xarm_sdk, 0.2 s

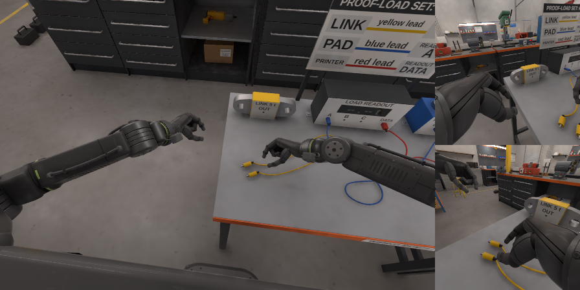R 472 -108 919, -29 54 -79, 88 47 0, 12, tips 13 22 104, 13 56 105, 5 36 62, -9 34 55, -18 32 50. L 501 102 986, 14 -61 -78, -98 1 -18, 11, tips 12 -23 104, 12 -56 105, 6 -36 62, -8 -34 56, -18 -33 50. Base. Head 7 56. Camera 125 8 1487, 56 7 -83, 12 -99 0
right.set_servo_cartesian([471.7, -107.9, 918.8, 179.9, -37.9, 118.0])
right.set_gripper_position(122)
right.move_thumb(13.1, 22.3, 104.1)
right.move_index(12.6, 56.4, 105.0)
right.move_middle(5.2, 36.5, 62.0)
right.move_ring(-8.6, 33.8, 55.5)
right.move_little(-18.2, 32.3, 50.3)
left.set_servo_cartesian([501.1, 102.0, 985.6, -167.1, -37.2, -98.2])
left.set_gripper_position(114)
left.move_thumb(12.3, -22.9, 104.3)
left.move_index(12.5, -56.2, 105.1)
left.move_middle(5.5, -36.3, 62.0)
left.move_ring(-8.1, -34.0, 55.5)
left.move_little(-18.1, -33.1, 49.7)
base.move(0.0, 0.0, 0.0)
head.move(6.8, 55.6)

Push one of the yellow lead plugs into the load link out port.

right.set_servo_cartesian([477.5, -89.5, 912.1, 179.9, -37.9, 118.0])
right.set_gripper_position(123)
right.move_thumb(13.0, 22.2, 104.1)
right.move_index(12.5, 56.1, 105.0)
right.move_middle(5.1, 36.6, 62.1)
right.move_ring(-8.6, 33.8, 55.4)
right.move_little(-18.0, 32.3, 50.4)
left.set_servo_cartesian([501.1, 101.9, 985.6, -167.1, -37.2, -98.2])
left.set_gripper_position(116)
left.move_thumb(12.2, -23.0, 104.3)
left.move_index(12.3, -56.0, 105.0)
left.move_middle(4.7, -36.8, 61.9)
left.move_ring(-8.2, -34.0, 55.0)
left.move_little(-17.9, -33.1, 49.5)
base.move(0.0, 0.1, 0.0)
